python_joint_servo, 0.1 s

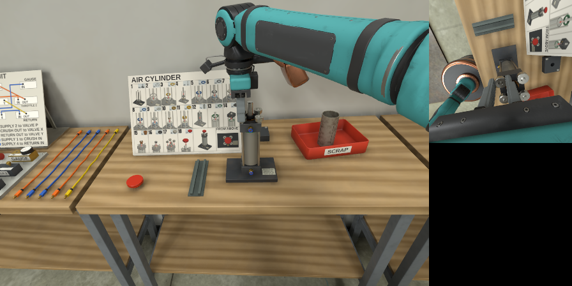R joints -19 -6 94 0 92 121, 564 169 225, 0 0 -100, 98 -22 0, 22. Base. Camera -18 317 539, 83 -10 -56, -17 -98 -9
arm.servo_j([-0.326, -0.104, 1.640, -0.002, 1.606, 2.114])
arm.gripper.move(0.022)
base.move(0.000, 0.000, 0.000)

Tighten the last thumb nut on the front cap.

arm.servo_j([-0.326, -0.101, 1.635, -0.002, 1.608, 2.047])
arm.gripper.move(0.012)
